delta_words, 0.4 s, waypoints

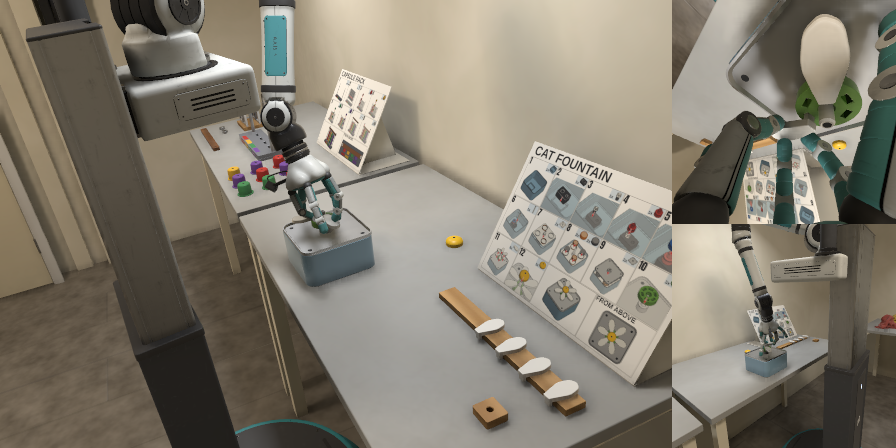R -97 545 1108, 30 92 -26, 92 -21 33, 23, tips 0 -13 147, 112 -36 130, 16 24 150, -10 14 145, -86 -28 147. Base. Camera 686, -6 45 89, 99 14 0

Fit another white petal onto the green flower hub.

R left 2 down 3 cw 2 tipright 2 close 15t500509495i500500500m496493497r500500500l500500500 B500500500
